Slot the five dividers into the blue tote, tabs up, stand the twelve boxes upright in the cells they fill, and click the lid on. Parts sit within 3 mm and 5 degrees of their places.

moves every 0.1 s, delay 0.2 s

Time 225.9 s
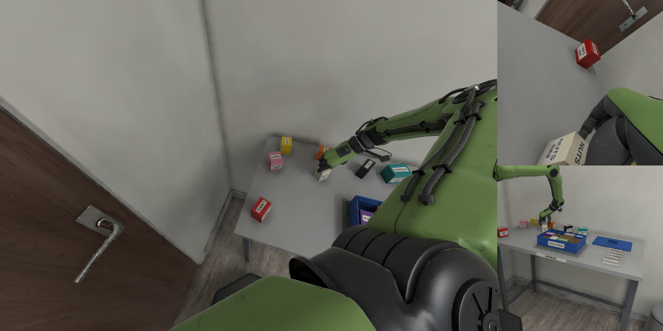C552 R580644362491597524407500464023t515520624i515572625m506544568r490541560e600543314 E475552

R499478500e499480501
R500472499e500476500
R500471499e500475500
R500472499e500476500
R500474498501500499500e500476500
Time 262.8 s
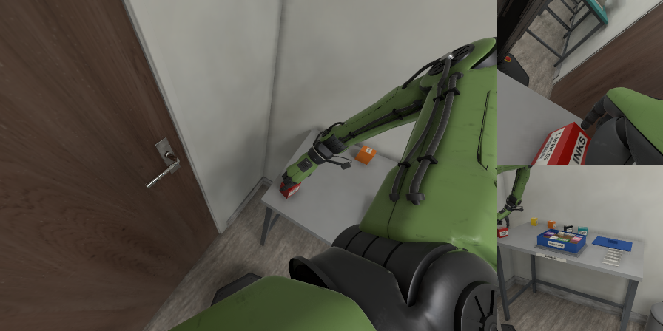C552 R543644345485597521420500440052t515502625i515592626m506544574r490540565e588534323 E475552

Rt500503500i500496500
Ri500496500
Rt500503500i500496500
Rt500503500i500496500
Ri500496500
Rt500503500i500496500
Ri500495500
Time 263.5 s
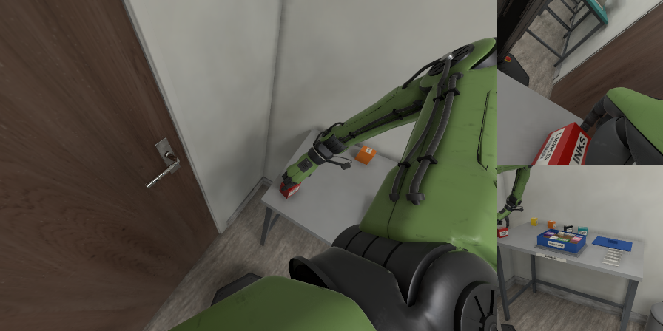C552 R543645345485597521420500441044t515506625i515586626m506544574r490540565e588534323 E475552

Rt500503500
Rt500498500i500500499
Rt500503500i500496500m500500499
Rt500505500i500495500m500500497r500500497
Ri500494500
Rm500500497
Rt500505500i500494500m500500497r500500497
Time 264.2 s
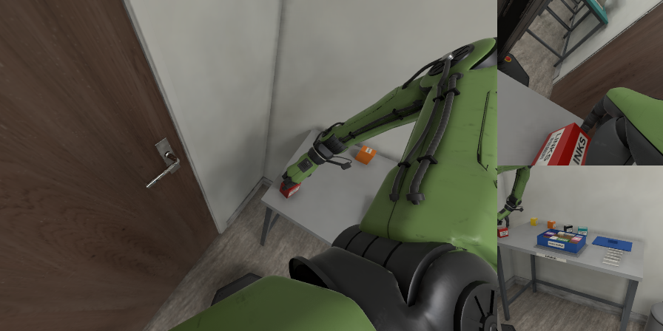C552 R543645345485597521420500441040t515507625i515582625m506544572r490540564e589534323 E475552

Rt500506500m500500497
Rm500500497r500501497
R500499500
R500496500e501496499
R500489500e501489499
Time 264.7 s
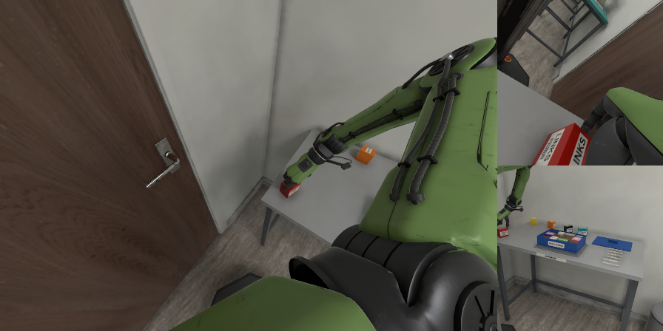C552 R543645345485597521420500441040t515508625i515581626m506544568r490541560e588534323 E475552

R499481500e501481499
R499474499e501478499
R500471499e501476499
R501472499e501476499
R501474499501501499500e501477499
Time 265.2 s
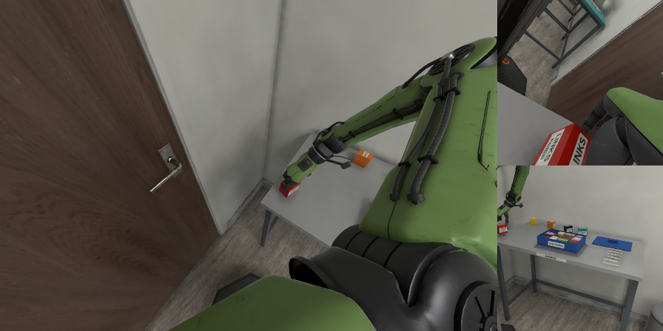C552 R543644346484597520420500440040t515508625i515581626m506544567r490541559e589534323 E475552

R501475499e501477499
R501474498e500477500
R501473498e500476500
R501474499501500499500e500476500
R501478499e500477500
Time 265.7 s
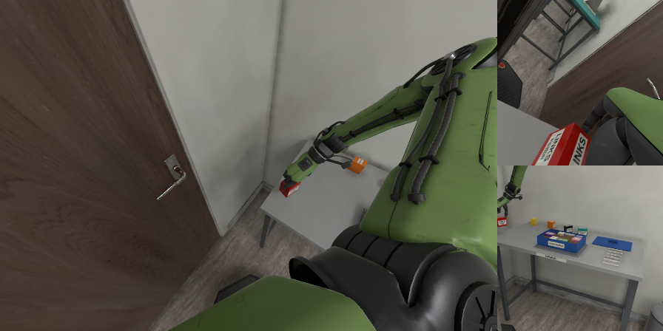C552 R543644346484597520419499441040t515508625i515581626m506544567r490541559e589534323 E475552

R501485498e500483501
hold
hold
hold
hold
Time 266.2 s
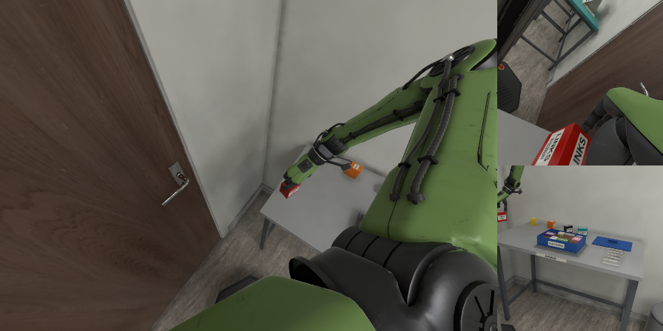C552 R544645345485597521419501441040t515508625i515581626m506544567r490541559e589534323 E475552

hold
B500500498
B497500490
B494500476
B490500460
R502500498 B486501446
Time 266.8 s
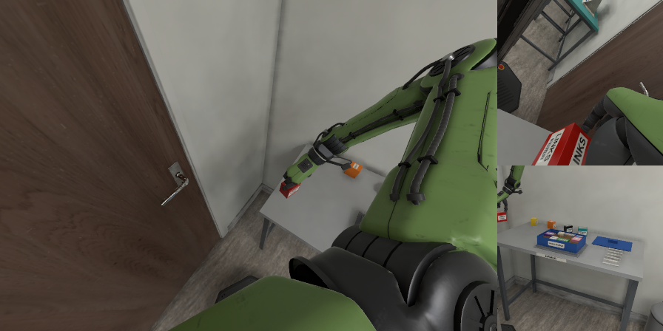C552 R544645345485597521419501441040t515508625i515581626m506544567r490541559e589534323 E475552

B483501435
B481501427
B480501423
B479502421
R500499500 B480501423
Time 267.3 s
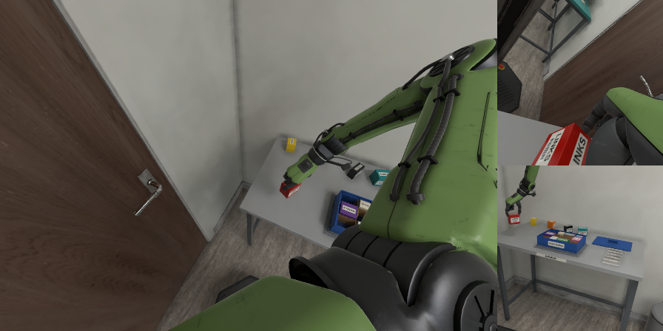C552 R543645345485597521419501441040t515508625i515581626m506544567r490541559e589534323 E475552

B482501429
B484501439
B487501449
R497500501 B490501464
B494500479
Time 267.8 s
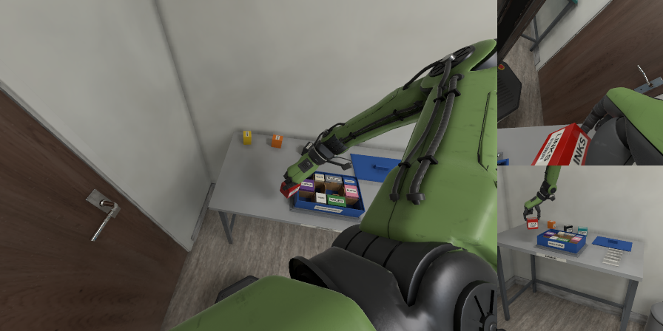C552 R544645345485597521419500441040t515508625i515581626m506544567r490541559e590535321 E475552

hold
R498500501
hold
hold
hold
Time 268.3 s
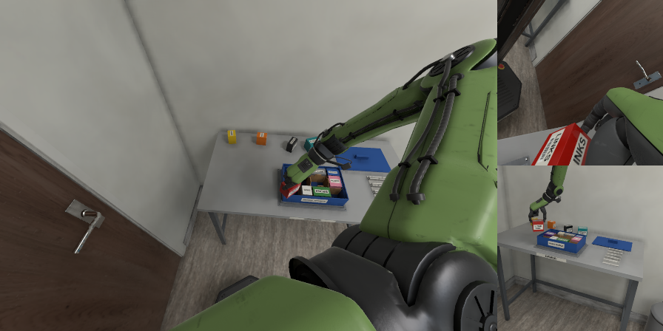C552 R543645345485597521419501441040t515508625i515581626m506544567r490541559e589534323 E475552

hold
hold
Rt499505500i501494500m500500499
hold
hold
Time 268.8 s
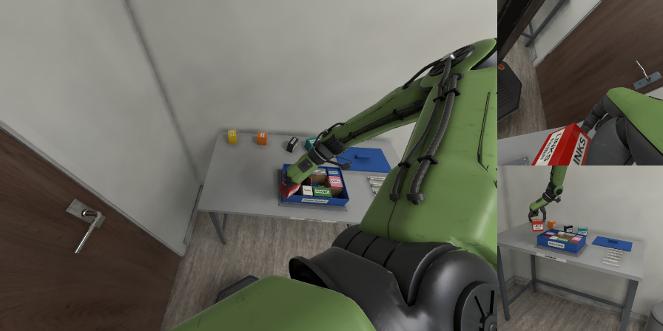C552 R543645345485597521419501441040t515508625i515581626m506544567r490541559e589534323 E475552

R502501501500505500500
R504503503500511500500
R507504506500518500500
R508505509500522500500
R509506510500525500500
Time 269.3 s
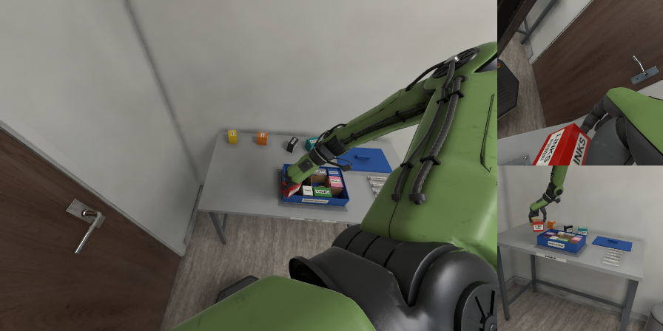C552 R544645346487597522415501447040t514508625i515581626m506544566r490541559e591535322 E475552

R509507509500525500500
R510507509500525500500
R510506510500524500500t501506500
R509505508500520500500
R506504505500515500500
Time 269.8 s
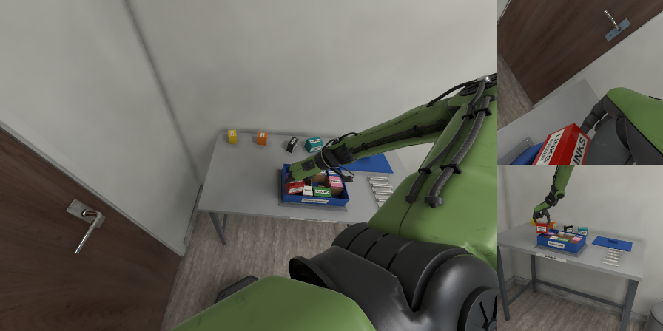C552 R550649350497597525401501486040t514507625i515581626m506544566r490541559e600541314 E475552

R503502503500508500500
hold
hold
R500500500
hold
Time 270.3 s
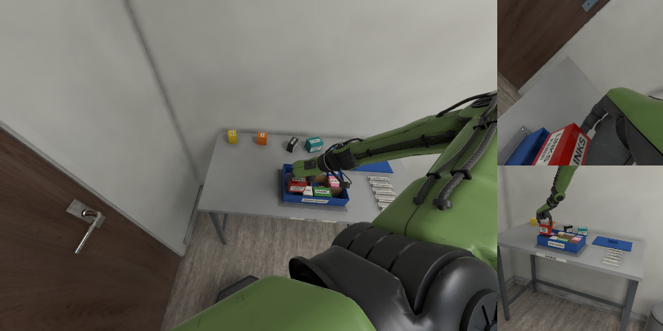C552 R553650352503597525400500509040t515508625i515581626m506544566r490541559e604544310 E475552

R500505499e500505499
R500512499e500512500
R499516500e500516500
R499513501e500514500
hold
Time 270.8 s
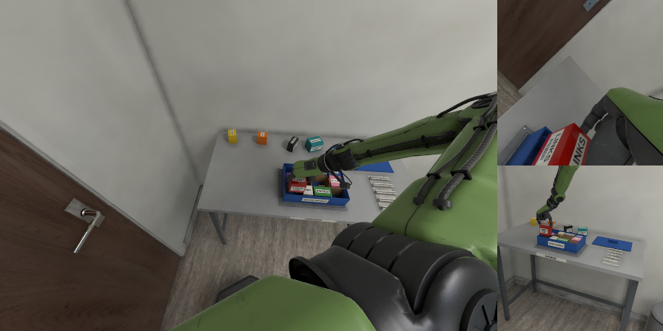C552 R553651352503597525400500508040t515508625i515581626m506544566r490541559e604545310 E475552

hold
hold
hold
hold
R500499501500501500500
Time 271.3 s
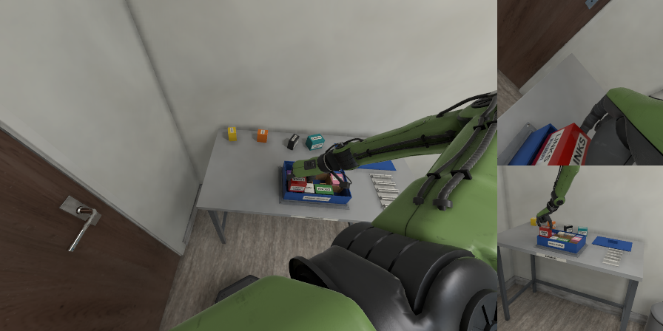C552 R553650352502597525400500508040t515508625i515581626m506544566r490541559e604544310 E475552

R499498501500501501500
hold
R499499500
hold
hold
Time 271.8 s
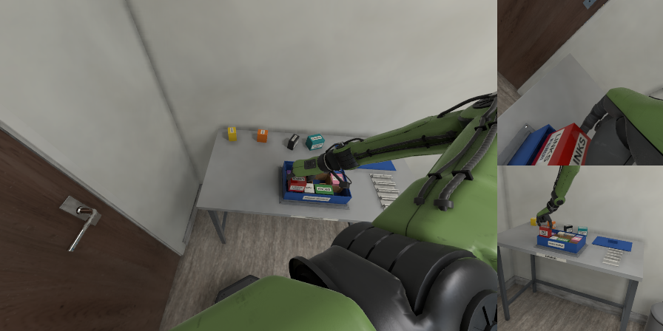C552 R552650353502597525400499509040t515508625i515581626m506544566r490541559e604544310 E475552

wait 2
R500501500
hold
R500502500
R499502500
R499503500
R499503500
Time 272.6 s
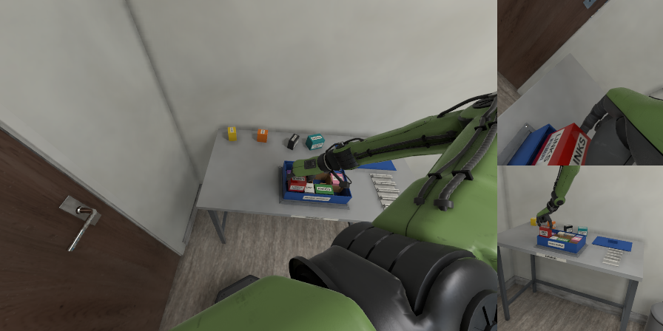C552 R552650353502597525400499509040t515508625i515581626m506544566r490541559e604544309 E475552

R500504500
R500504500
R500504500
R500504499
R500505499e501506499
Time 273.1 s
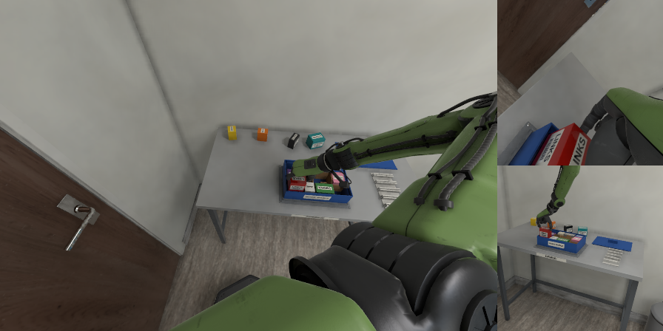C552 R552650353502597525400499509040t515508625i515581626m506544566r490541559e604544310 E475552

R500505500e500506499
R499506500e500506500
R499505500e500506500
R499505500t502506500i500495499e500506500
R500505500e500505500
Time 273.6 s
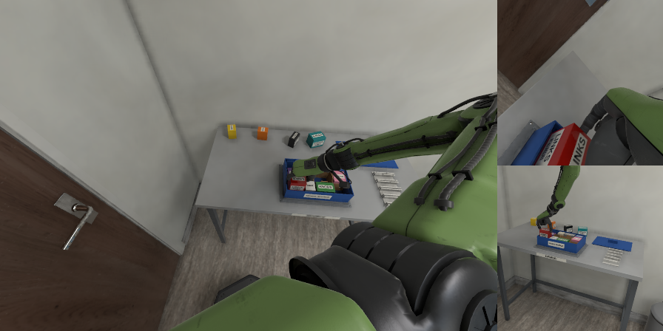C552 R552650352502597525400499509040t515508625i515581626m506544566r490541559e604545309 E475552

R500505500e500506500
R500505500e500505500
R500505500e500505500
R500505500t499506500e500505500
R499504500e500505500
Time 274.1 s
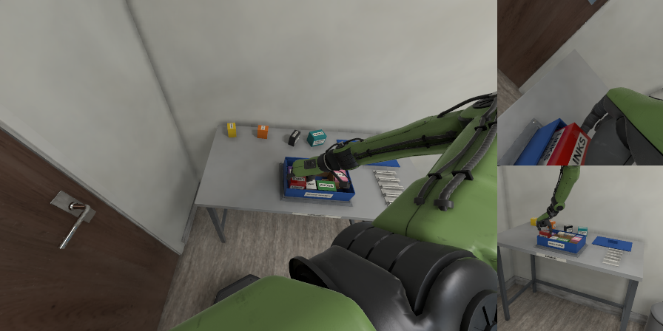C552 R552650353502597525400499509040t516508625i515581625m506544566r490541559e604545309 E475552

R499504500e500504500
R499503500
R500503500
R500502500
R500502499
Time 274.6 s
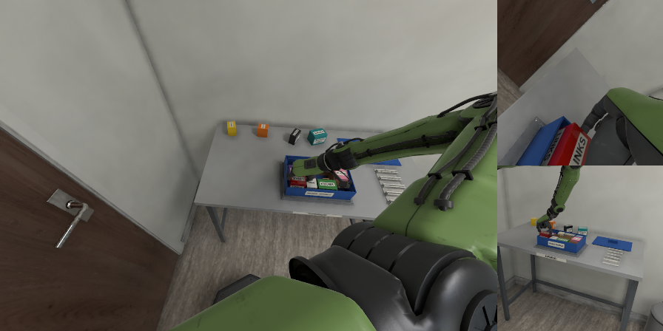C552 R552650353502597525400499509040t515508625i515581625m506544566r490541559e604544310 E475552

R500502499
R500502500
hold
hold
hold
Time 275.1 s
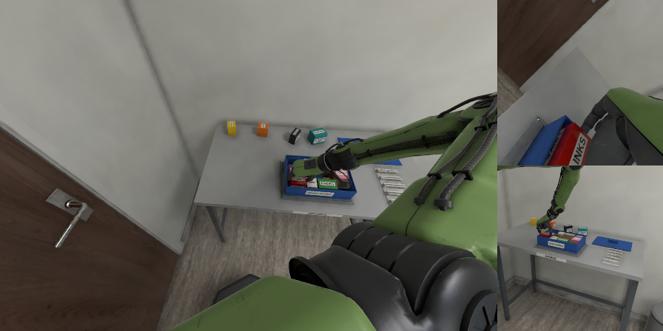C552 R552650352502597525400499509040t515508625i515581625m506544566r490541559e604544309 E475552

Rt500505500
Rt500502500i500497500
Rt500499500i500501500
Rt500498500i500502500
Rt500497500i500503500
Rt500496500i500504500
Rt500497500i500505500
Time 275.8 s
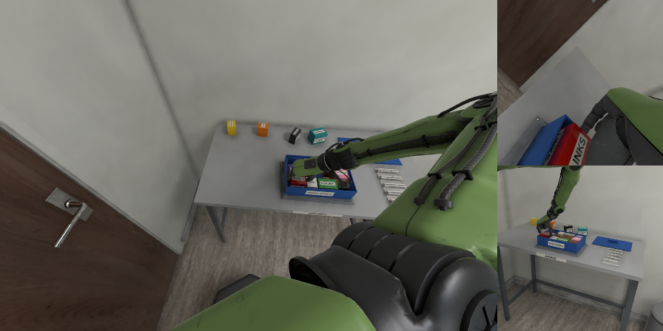C552 R552650353502597525400499509042t515506625i515582625m506544566r490541559e604544310 E475552

Rt500501500i500506500
R499500499t500502500i500506500
Ri500507500
Ri500508500
Ri500509499
hold
Ri500510499
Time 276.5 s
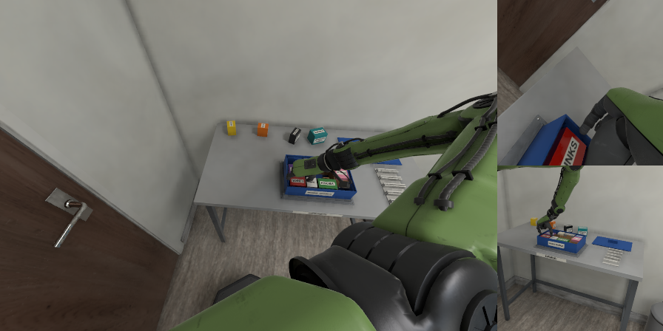C552 R552650353502597525400499509044t515505625i515583625m506544566r490541559e604544310 E475552

Rt500499500i500503500m500500503r500499502
R500500500i500499501m500500505r500499504
Ri500497501m500500506r500499505
Rm500500505r500500504
Rr500500503
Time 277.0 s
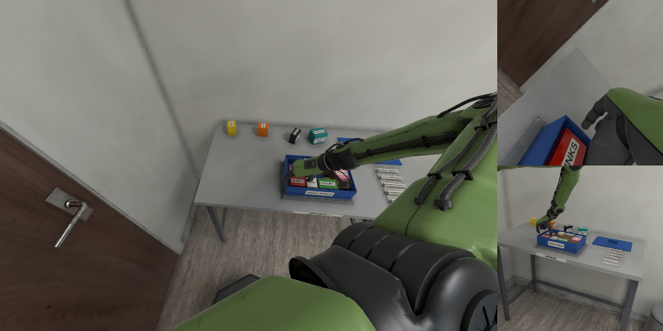C552 R552650353502597525400499509049t515504625i515592625m506544569r490541561e604544310 E475552

hold
R500497500
R500490500e500491499
R500482500e500483499
R500478499m500500501e501479499
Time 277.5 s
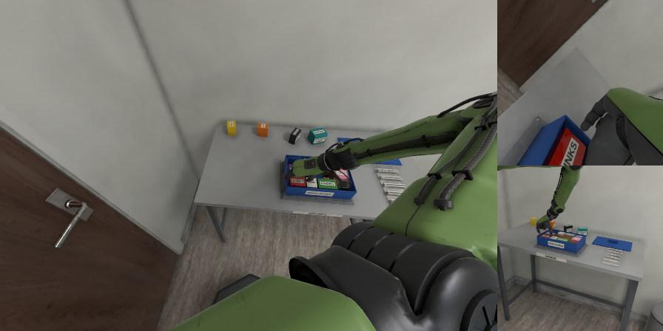C552 R552650353502597525400499509048t515504625i515590625m506544574r490540566e604544309 E475552

R500480499e501480499
R500487499e500487499
hold
hold
hold
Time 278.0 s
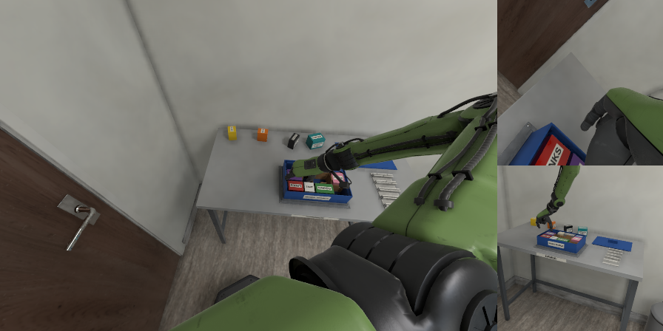C552 R552650352502597525400499509048t515504625i515590625m506543575r490540566e604544310 E475552

hold
hold
B503500501
B513500504
B528500509
B543501515
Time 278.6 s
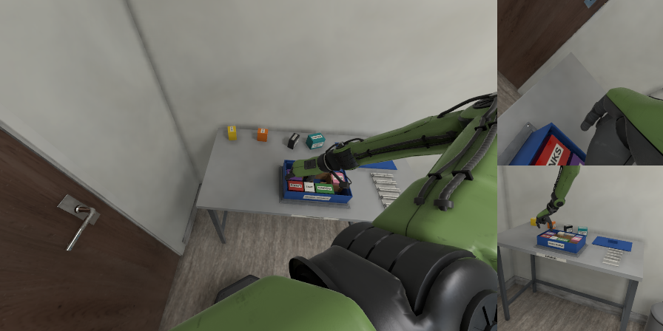C552 R552650353502597525400499509048t515504625i515590625m506543575r490540566e604544310 E475552

R497502505 B554501520
B561501521
B563501520
B562502520
B556501518
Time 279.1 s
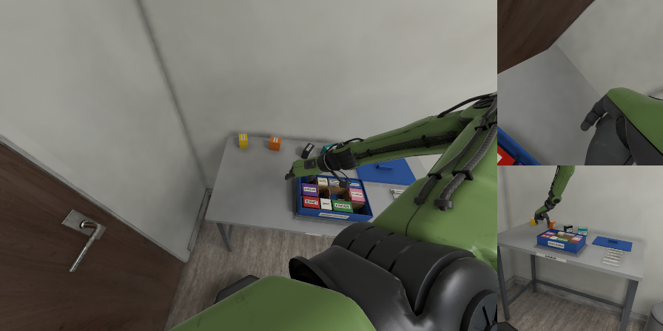C552 R552650352502597525400499509048t515504625i515590625m506543575r490540566e602544313 E475552

B547501514
B534501510
B519501506
hold
hold
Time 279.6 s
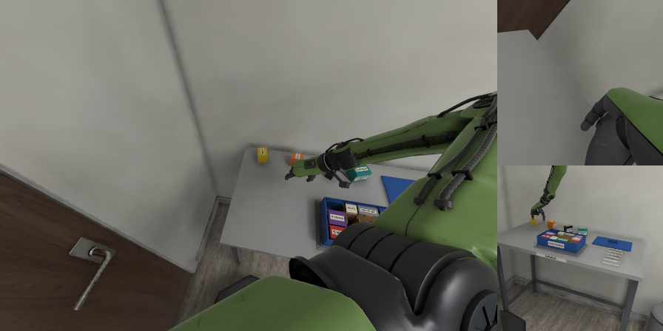C552 R553650352502597524400500509048t515504625i515590625m506544575r490540566e605544309 E475552

hold
hold
hold
hold
hold
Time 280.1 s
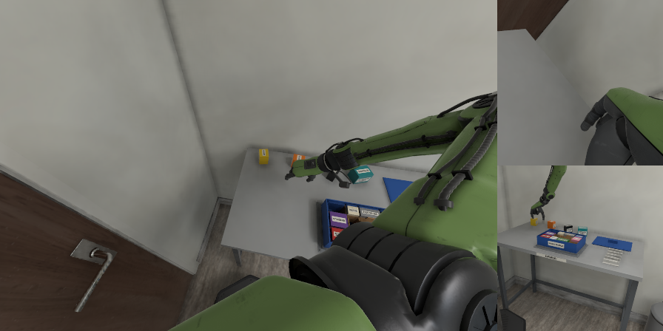C552 R552650353502597525400499509048t515504625i515590625m506544575r490540566e604544310 E475552

hold
R509501507502504500500t500506500i501492500
R519503516503508499500t500510500i501489500
R532505524505512499500t500510500i500490500
R541505528507515498500t500502500i500497500m500500499
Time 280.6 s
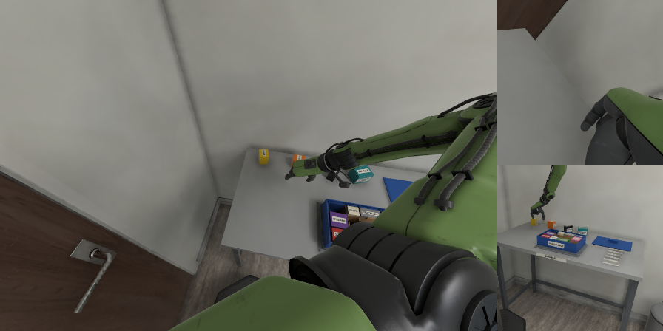C552 R553650354502597526401499511046t515505625i515588626m506544575r490540566e605545309 E475552

R547506528507517497500t500499500i500498500m499500500
R548506525507517497500t500499500i500498500
R549506522507517497500t500504499i500494499m500500498r500500498
R551507519507517496500t500500499i500499500m501500500r501500500
R553507516507518495500t500505500i500496500m501500499r500500499
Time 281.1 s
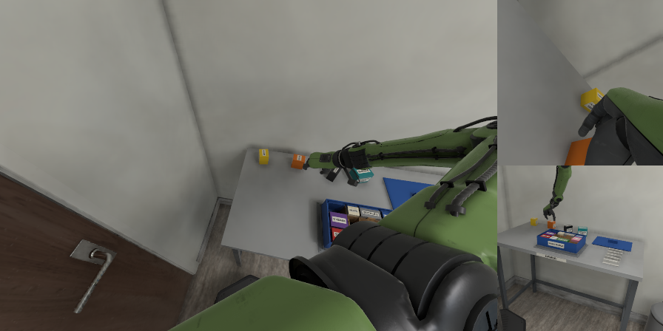C552 R577653368514593534408500539034t515512625i515578626m506543574r490540566e611554299 E475552

R551505514507517496500t500501500i500503500m500500501r500500501
R543504510505514497500r500500501
R532502507504511497500
R518501504
R506500501501503499500
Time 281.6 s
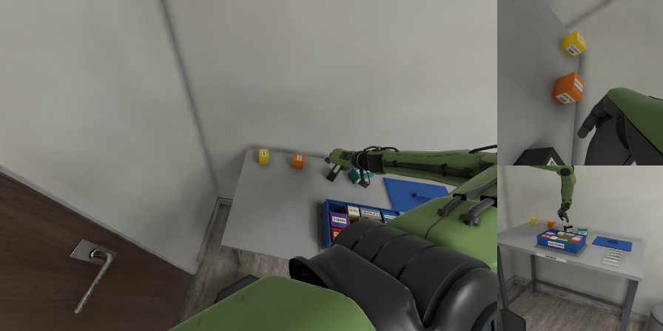C552 R602656375530588537422500563030t515516624i515578625m506543574r490540566e614561292 E475552

R500500500
hold
hold
hold
R498497502
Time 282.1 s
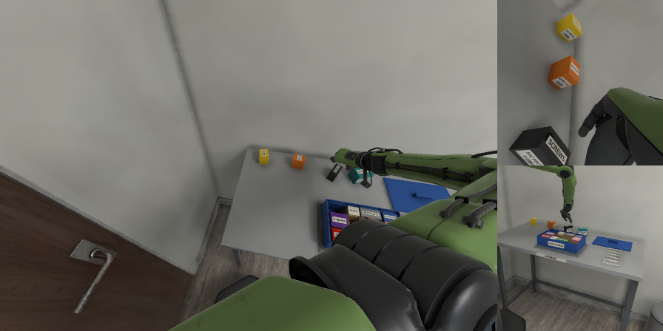C552 R605656375533587537425500566031t515515624i515578625m506543574r490540566e615562292 E475552

R497495504501499500500
hold
hold
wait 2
R500505500e500504501
R499513500e500513501
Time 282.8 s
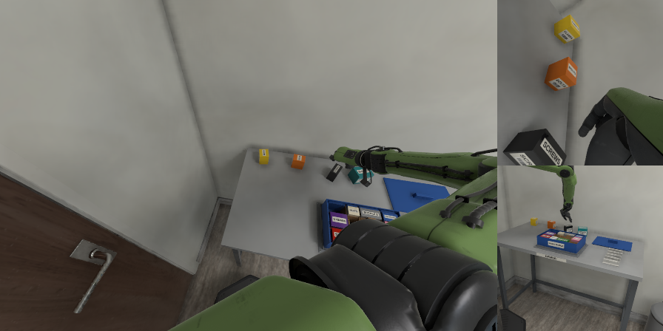C552 R604655376532587538424500565031t515515624i515578625m506543574r490540566e614561292 E475552

R500521500e500521500
R500524501e500524499
R500523501e500522501
R499516500e500515502
hold
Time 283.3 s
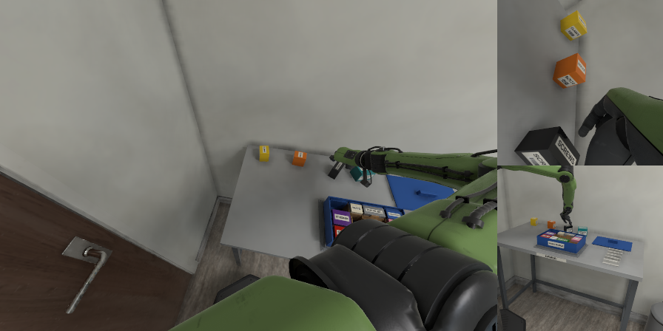C552 R604655376532587538424499565031t515515624i515578625m506543574r490540566e614563292 E475552

hold
R500499499
hold
hold
Rt500505500i500495500
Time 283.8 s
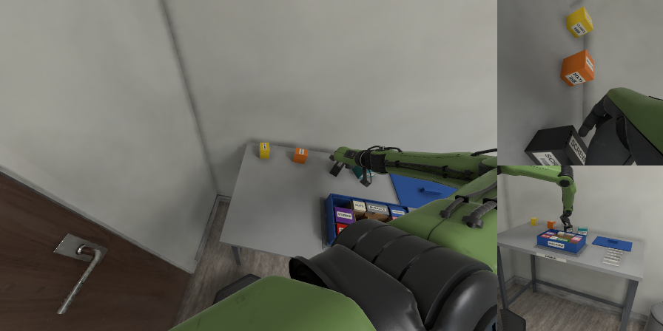C552 R604655376532587538424500565031t515515624i515578625m506543574r490540566e614561292 E475552

hold
hold
Rt500504500i500496500
Rt500504500i500496500
Ri500496500
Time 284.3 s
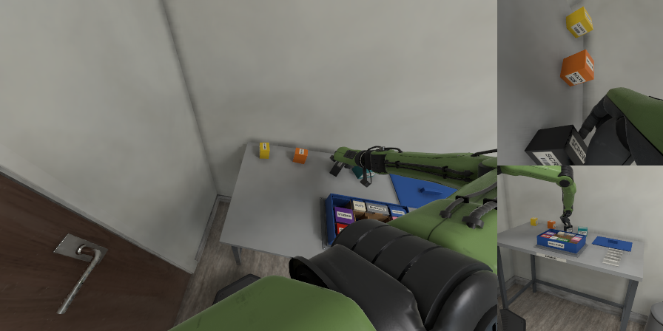C552 R604655376532587538424499565023t515520624i515573625m506543574r490540566e614562292 E475552

Rt500504500i500496500
Rt500499500i500496500
Rt500501500i500499500
Rt500506499i500496499m500500498r500500498
Rm500500497r500500497
Rt500507499i500495499m500500497
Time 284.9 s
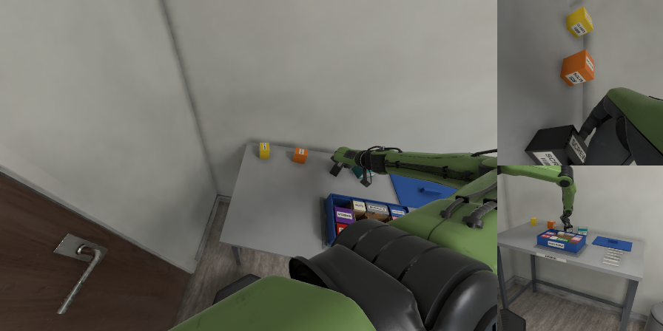C552 R604655376532587538424499565020t515522625i515570625m506543574r490540566e614562292 E475552

Rm500500497r500500497
R500499500m500500497r500500497
R500494500m500500497e500493501
R500486500e500485501
R499478499m500501498r500501498e499477502
